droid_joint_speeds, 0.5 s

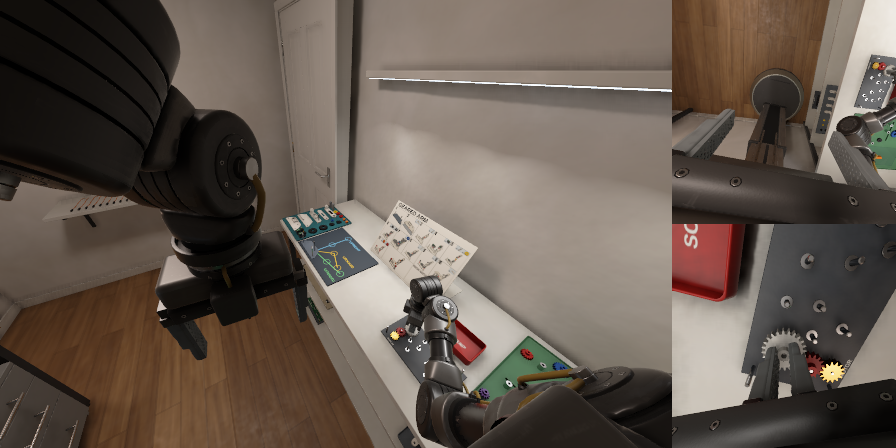R joints 15 4 40 88 -31 -103 134, 444 -466 39, 0 0 -100, -60 80 0, 13. L joints 141 4 -93 119 -60 43 -144, 316 -1 537, 0 0 -100, 0 -100 0, 110. Torso joints 936. Base. Head -23 34. Camera 132 -34 800, 76 -32 -57, -39 -92 0

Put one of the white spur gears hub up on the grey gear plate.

[0.00, 0.01, -0.01, -0.02, 0.00, 0.02, 0.01, 0.75, 0.00, 0.00, 0.00, 0.00, 0.00, 0.00, 0.00, 0.00, 0.000, 0.000, 0.000, 0.000, 0.00, 0.00]
